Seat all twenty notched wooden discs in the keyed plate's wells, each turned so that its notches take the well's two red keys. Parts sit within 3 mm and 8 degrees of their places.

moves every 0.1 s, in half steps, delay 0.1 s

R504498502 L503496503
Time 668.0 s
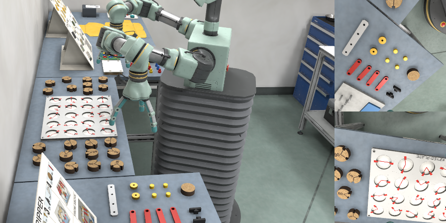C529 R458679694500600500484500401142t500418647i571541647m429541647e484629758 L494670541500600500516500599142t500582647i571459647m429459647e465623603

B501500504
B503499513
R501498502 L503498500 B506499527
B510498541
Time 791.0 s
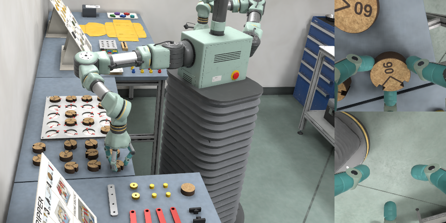C529 R564690795500600500566500575059t500462647i533519647m467519646e634626796 L478730559500600500593500538045t500530646i526485646m474485646e439655614

hold
L503486500
L503474500
L498458504
L489450512500496500500e489504528
L467454529500492500500
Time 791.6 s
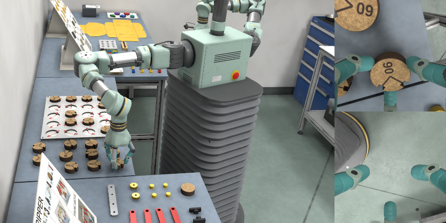C529 R564690795500600500566500575059t500462647i533519647m467519646e634626796 L478726559500600500593500538045t500530646i526485646m474485646e438655616

L445466547500486500500
L427478562500482500500
L419484572500478500500
L416488574500478500500
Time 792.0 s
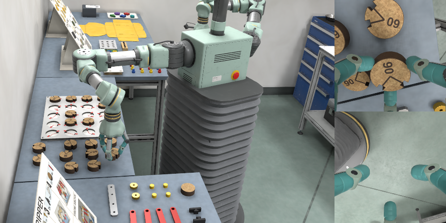C529 R564690795500600500566500575059t500462647i533519647m467519646e634626796 L468721567500600500589500545045t500530646i526485646m474485646e434655629

L413490577501478502500
L413492577501478502500
L411494578501476502500
L413494577500476500500
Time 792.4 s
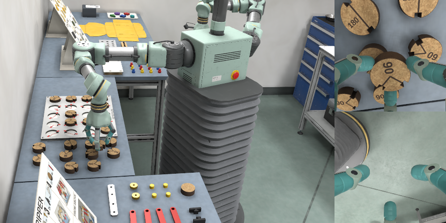C529 R564690795500600500566500575059t500462647i533519647m467519646e634626796 L454719579500600500583500556045t500530646i526485646m474485646e431652646

L415494575500476500500e502484598
L413494574501478502500
L412496572501478502500
L412494575501478502500
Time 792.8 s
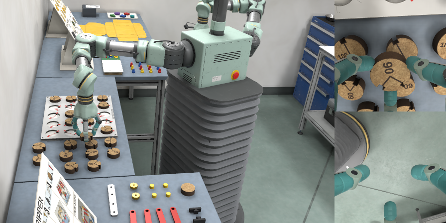C529 R564691795500600500566500575059t500462647i533519647m467519646e635626796 L439719592501600500575500566045t500530646i526485646m474485646e432649661

L412494575501478502500
L414496578500478500500
L414498578498478501500
L413500580498478501500
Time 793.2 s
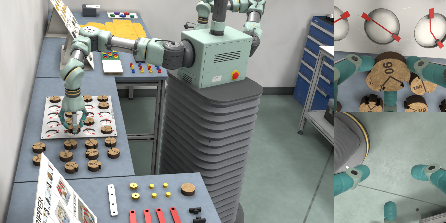C529 R564690795500600500566500575059t500462647i533519647m467519646e635626796 L424719604501600500566499575045t500530646i526485646m474485646e434645672

L411500578500478503500
L413502577501478502500
L419504572501478502500
L428506564500480500500
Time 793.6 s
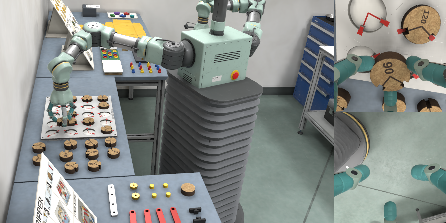C529 R564690795500600500566500575059t500462647i533519647m467519646e635626796 L409719617500600500556500583045t500530646i526485646m474485646e436643679

L440508556501484502500
L457516539501488502500
L475522524
L489524509500496500500
